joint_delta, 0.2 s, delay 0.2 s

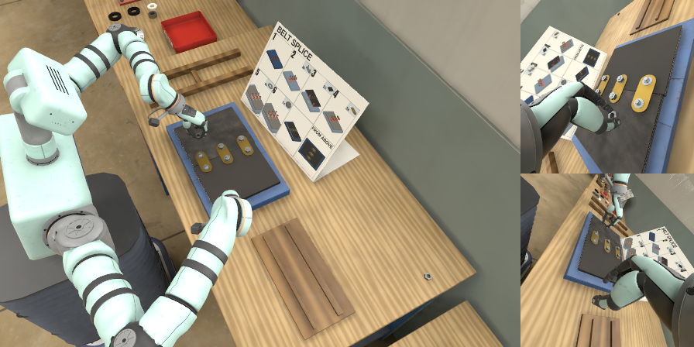R joints 97 106 -72 122 146 -66 -15, 432 -266 999, 0 0 -100, 41 91 0, 17, tips 13 19 105, 13 60 105, 5 36 62. L joints 91 58 -61 129 91 -92 91, 463 56 943, 0 0 -100, -87 50 0, 5, tips 14 -26 104, 13 -51 105, 5 -37 55. Torso joints 161. Base. Camera 290 -717 1887, 25 50 -83, 90 -44 0

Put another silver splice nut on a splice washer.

R500500500500500501500501t500500500i500500500m500500500 L512428477489471495517495t501493498i501506498m500500500 B500500500
